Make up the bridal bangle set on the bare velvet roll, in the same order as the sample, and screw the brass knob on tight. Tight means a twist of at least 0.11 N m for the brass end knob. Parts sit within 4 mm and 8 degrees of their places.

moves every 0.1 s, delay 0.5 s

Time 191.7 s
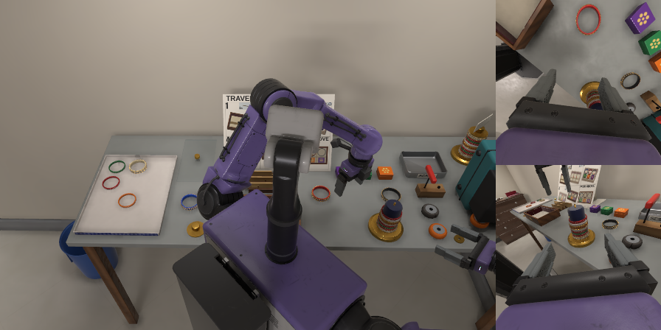C545 R640744412430520568570501572094e627701316 L569735457494600507582501557080e507631435

L434506523504492504500
L434507524503492504500
L434508525503492504500
L434508525503493504500
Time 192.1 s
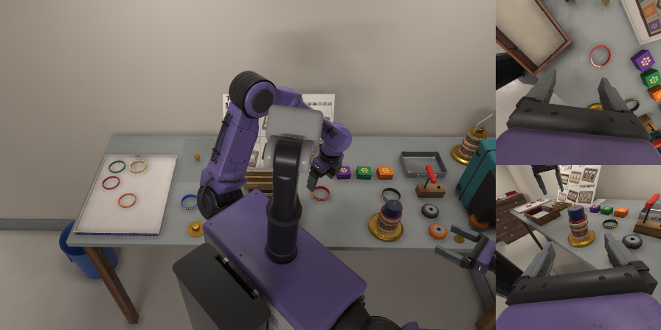C545 R640744412430520568570501572094e627701316 L547737464490599510577501564080e495626435

L435508524504493504500e488496492
L437507523504492503500e497497489
L438506523504492503500e502498490
L437505524504492504500e502499494
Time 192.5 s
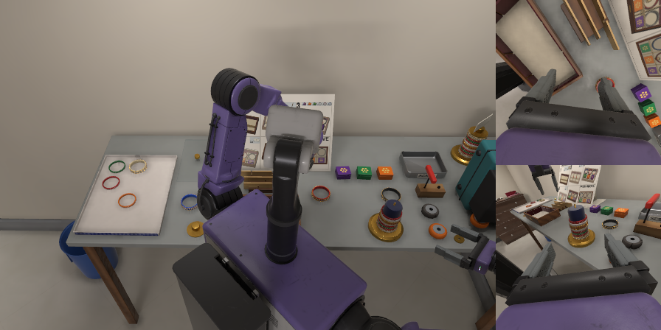C545 R640744412430520568570501572094e627701316 L528739471486598512571501570080e488624433

L435504524504492504500e499500499
L434504522503492504500e501501501
L434504519503493503500e507501503
L435504519503495503500e507503508
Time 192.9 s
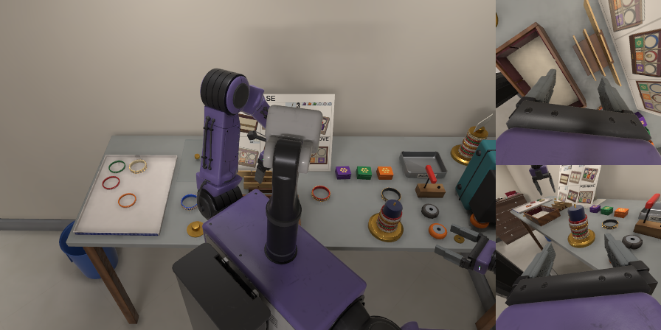C545 R640744412430521568570501572094e627701316 L504742480481597515564501577080e482622431

L435504520503496503500e502504513
L434503520e493505516
L432503519e488506517
L432502518e483507518
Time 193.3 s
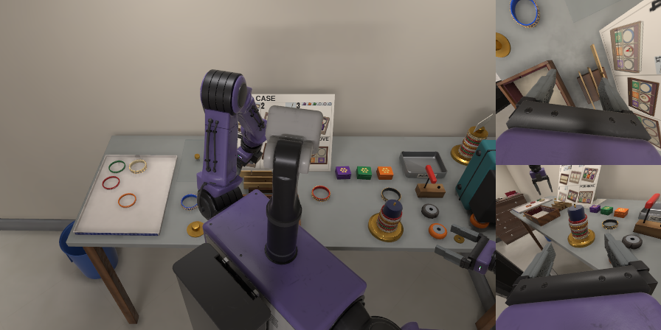C545 R640744412430521568570501572094e627701316 L482743487477596516556500583080e482622431

L433503517e481508520
L433503517e478510521
L432504519e476513522
L431504519e475515522
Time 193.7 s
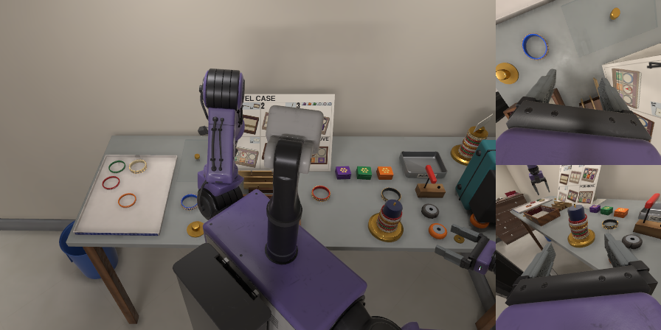C545 R640744412430520568570501572094e627701316 L463745493475595517554499584080e481623435

L431503518e474516522
L431503518e472518522
L432504519e470520521
L433504519e467522519
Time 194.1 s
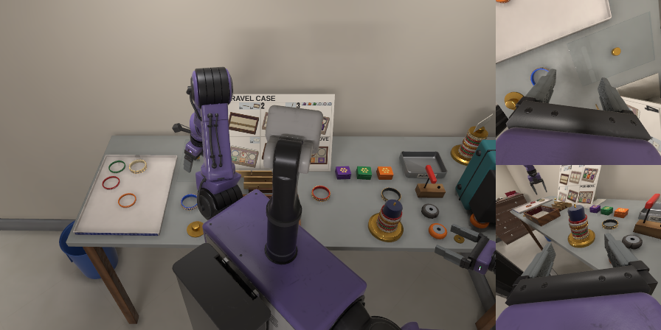C545 R640744412430520568570501572094e627701316 L441746499475595517553499585080e474626441

L433504518e467524517
L432503517e467526515
L432503517e467530516
L433504517e469533516
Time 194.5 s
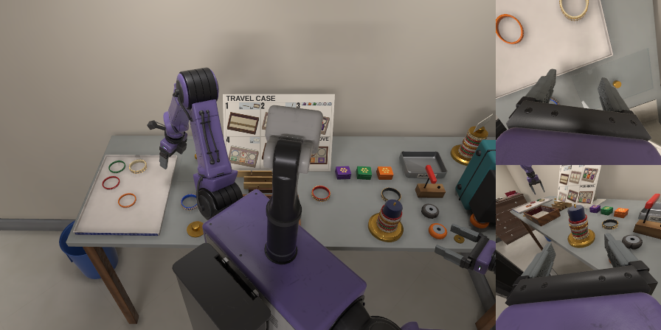C545 R640744412430521568570501572094e627701316 L415747506475595517553499585080e461633450

L435505518e471537517
L436505518e473542518
L437505518e473547517
L442514516e476554517
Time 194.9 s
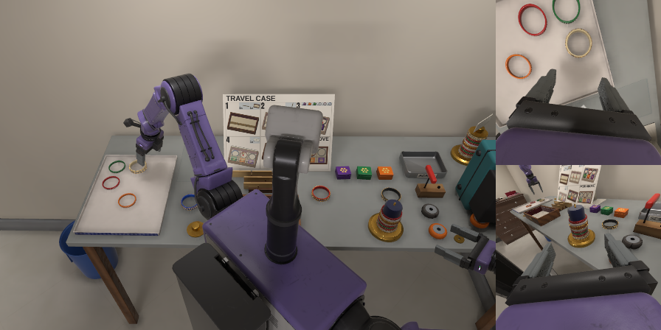C545 R640744412430521568570501572094e627701316 L393749512475595517553499585080e449641455

L450524514e478560516
L467534509e486554514
L483536505e494542512
L494530502
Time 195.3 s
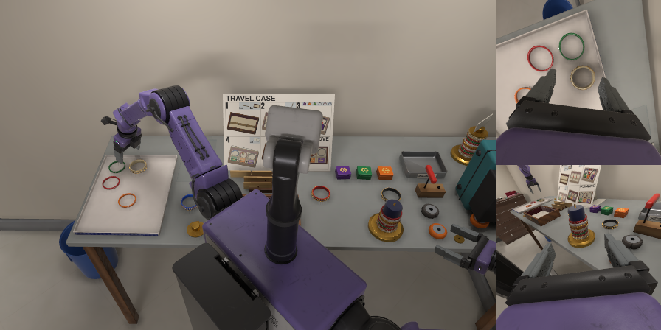C545 R640744412430521568570501572094e627701316 L371751517475595517553499585080e439655461

L498520500
L499510500
hold
hold
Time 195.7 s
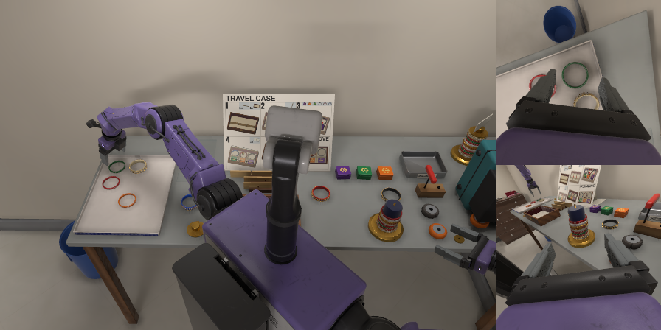C545 R640744413430521568570501572094e627701316 L359761521475595517553499585080e434673466

hold
hold
L500501499
L500502499
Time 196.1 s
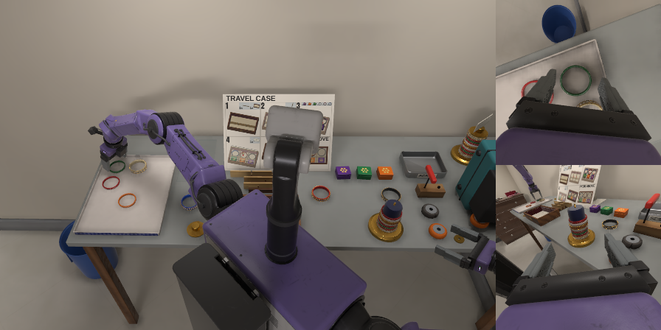C545 R640744412430521568570501572094e627701316 L358766521474595517553499585080e433677467

L500505500
L500507500
L499509500
L498510499
L498508500
L499505500
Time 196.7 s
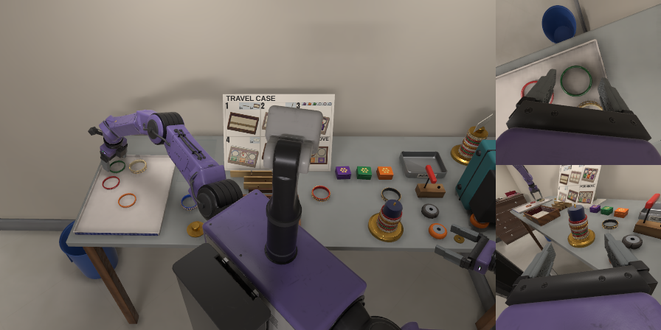C545 R640744412430521568570501572094e627701316 L358767521474595517553499585080e433677467

L500503500
hold
hold
hold
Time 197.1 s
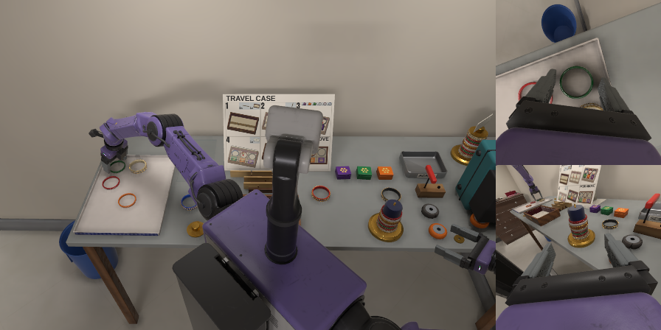C545 R640744412430521568570501572094e627701316 L358770521474595517553499585080e433679467

L500500500500500500497
hold
hold
hold
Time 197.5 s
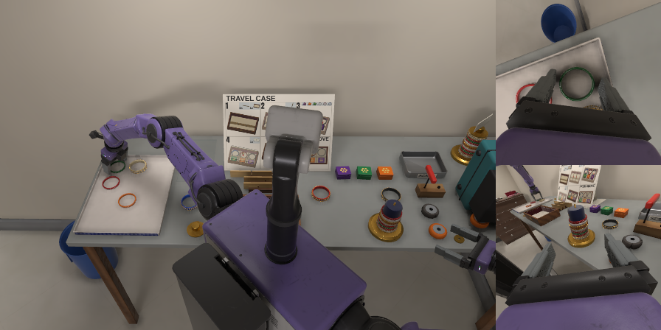C545 R640744412430521568570501572094e627701316 L358771521474595517553499585080e432681467

L499500500500500500496
hold
L500500500500500500497
hold
L500499500500500500497
hold
L500499500500500500497
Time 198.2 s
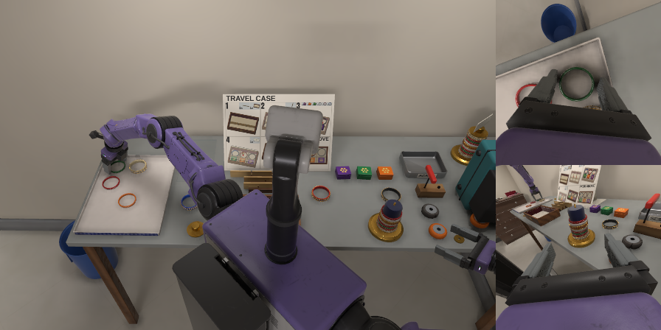C545 R640744412430521568570501572094e627701316 L358771521474595517553499585076e432681467

L500500500
L500500500500500500497
hold
hold
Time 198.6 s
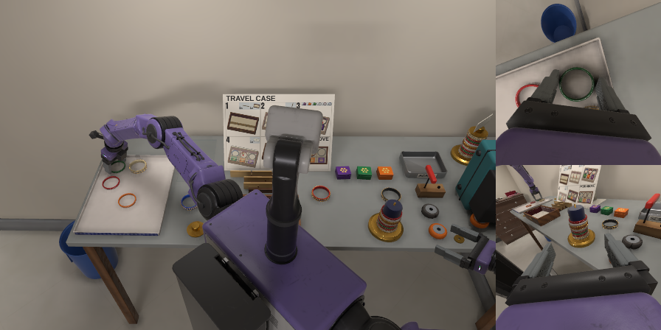C545 R640744412430521568570501572094e627701316 L358771521474595517553499585070e432681467

L500500500500500500496
L500500500500500500509
hold
hold
